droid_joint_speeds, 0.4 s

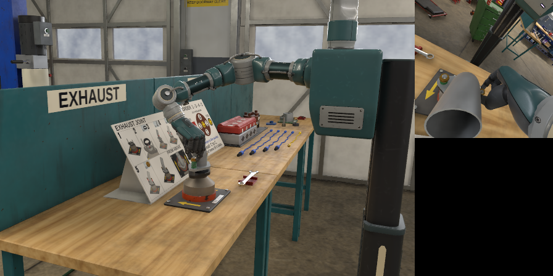R joints 93 18 -112 71 -54 95 57, 498 -49 167, 3 -9 -100, -99 12 -4, 5, tips 18 33 124, 16 62 125, 6 45 63, -10 42 56, -22 42 51. Torso joints 802. Base. Camera -4 1110 491, 36 -91 -20, -93 -37 2

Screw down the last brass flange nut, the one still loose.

[0.06, -0.32, -0.13, 0.06, -0.50, 0.45, -1.25, 0.91, 0.000, -0.006, 0.001, 0.000, 0.006, 0.001, 0.000, 0.000, 0.000, 0.000, 0.000, 0.000, 0.000, 0.000, 0.000, -0.005, 0.000, 0.000, 0.002]
